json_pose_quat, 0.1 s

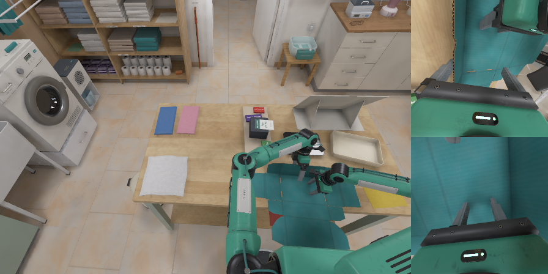R 509 -162 897, 1 26 -97, 100 -5 0, 50. L 570 -79 968, -42 3 -91, -91 5 42, 110. Base. Camera 53 326 1988, 58 8 -81, 7 -100 -5
{"right": {"position": [0.509, -0.162, 0.897], "rotation": [0.091, -0.718, -0.684, -0.095], "gripper": 0.050}, "left": {"position": [0.570, -0.079, 0.968], "rotation": [0.145, 0.671, -0.710, -0.157], "gripper": 0.110}, "base": [0.000, 0.000, 0.000]}

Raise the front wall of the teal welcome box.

{"right": {"position": [0.509, -0.163, 0.887], "rotation": [0.091, -0.719, -0.683, -0.093]}, "left": {"position": [0.561, -0.079, 0.970], "rotation": [0.134, 0.672, -0.714, -0.144]}}
